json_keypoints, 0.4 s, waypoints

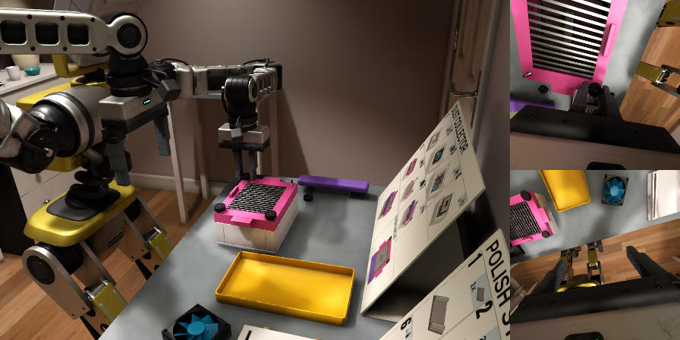R 282 -192 1064, 0 0 -100, 0 -100 0, 110. L 323 128 897, 0 0 -100, -100 -2 0, 24. Base. Camera 710 -734 1351, -35 83 -43, 93 36 -6
{"right": {"points": [281.9, -192.0, 1184.3, 281.9, -126.8, 1064.4, 281.9, -256.8, 1064.2]}, "left": {"points": [323.0, 128.0, 1017.2, 300.8, 127.7, 897.2, 344.7, 128.4, 897.1]}, "base": [0.0, 0.0, 0.000]}

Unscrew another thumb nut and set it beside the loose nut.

{"right": {"points": [281.9, -192.0, 1184.3, 282.0, -126.8, 1064.4, 282.0, -256.8, 1064.2]}, "left": {"points": [323.3, 127.9, 1017.3, 303.3, 126.6, 897.3, 342.7, 129.3, 897.3]}, "base": [-0.1, 0.0, 0.000]}
